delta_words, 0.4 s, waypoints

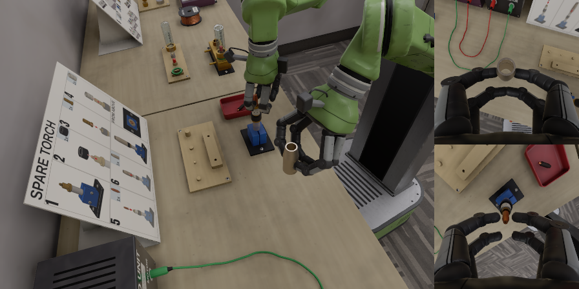R 53 497 552, 0 100 0, 39 0 92, 17, tips 19 -17 131, 18 16 130, -18 16 131, -18 -16 131. L 88 445 329, -49 83 -27, -48 0 88, 20, tips 18 17 131, 18 -20 131, -18 -5 131, -18 5 131. Base. Camera 640, -9 75 65, 99 12 0

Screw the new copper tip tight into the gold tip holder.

R left 2 up 1 away 16 ccw 55 close 1t500500500i500500500m500500500r500500500 L up 1 close 15t501492495i500512495m500512493r500488493 B500500500
